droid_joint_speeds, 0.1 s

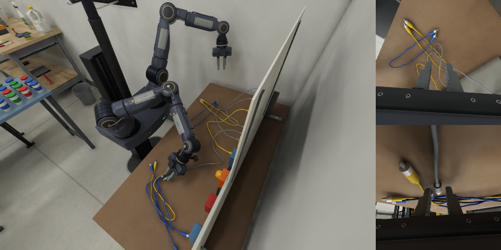R joints -52 101 -83 92 43 71 97, 426 -234 824, -33 -55 -77, 86 -51 0, 25. L joints 80 12 49 87 -9 74 -89, 379 464 1057, 17 -25 -95, 83 55 0, 25. Torso joints 513. Base. Camera 753 -469 1652, -39 53 -76, 85 53 -6

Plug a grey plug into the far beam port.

[0.01, 0.02, 0.02, -0.01, 0.01, -0.02, 0.02, 0.77, 0.00, 0.00, 0.00, 0.00, 0.00, 0.00, 0.00, 0.78, 0.000, 0.000, 0.000, 0.00]
